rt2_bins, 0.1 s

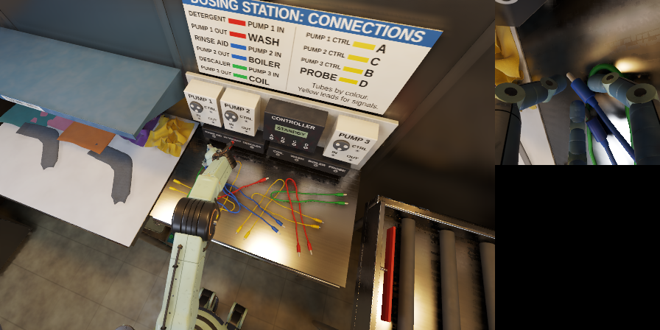R 668 276 926, 33 58 -74, -62 -46 -64, 27, tips 0 -22 147, 19 11 147, -19 11 147. Base. Camera 199 -141 1909, 44 20 -88, 38 -93 -2

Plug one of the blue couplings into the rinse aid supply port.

0 128 128 127 128 128 128 206 128 128 128 128 128 128 128 128 128 128 128 128
